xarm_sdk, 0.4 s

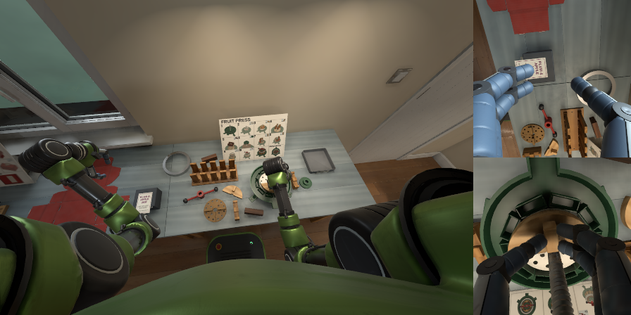R 389 -244 136, -1 9 -100, -2 100 9, 10, tips 0 -14 144, 12 13 146, -12 13 147. L 459 521 356, 3 17 -99, 98 -18 0, 44, tips 0 31 145, 12 -29 146, -12 -30 147. Base. Head -6 59. Camera 101 -6 950, 51 -5 -86, -10 -99 0
right.set_servo_cartesian([388.7, -243.8, 135.8, 175.1, -0.5, -178.6])
right.set_gripper_position(66)
right.move_thumb(0.0, -14.1, 144.0)
right.move_index(11.5, 12.8, 146.0)
right.move_middle(-11.5, 12.9, 146.6)
left.set_servo_cartesian([459.2, 521.3, 355.9, 179.8, -9.9, 79.9])
left.set_gripper_position(294)
left.move_thumb(0.0, 31.0, 145.3)
left.move_index(11.5, -29.3, 146.3)
left.move_middle(-11.5, -30.0, 146.9)
base.move(0.0, 0.0, 0.0)
head.move(-5.8, 58.9)

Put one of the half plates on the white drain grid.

right.set_servo_cartesian([388.4, -243.1, 133.9, 175.1, 0.0, -178.6])
right.set_gripper_position(0)
right.move_thumb(0.0, 7.5, 133.2)
right.move_index(11.5, -5.2, 137.0)
right.move_middle(-11.5, -8.1, 136.6)
left.set_servo_cartesian([458.6, 521.3, 356.1, 179.8, -9.9, 79.9])
left.set_gripper_position(291)
left.move_thumb(0.0, 31.1, 145.2)
left.move_index(11.5, -29.4, 146.2)
left.move_middle(-11.5, -30.2, 146.8)
base.move(0.0, 0.1, 0.0)
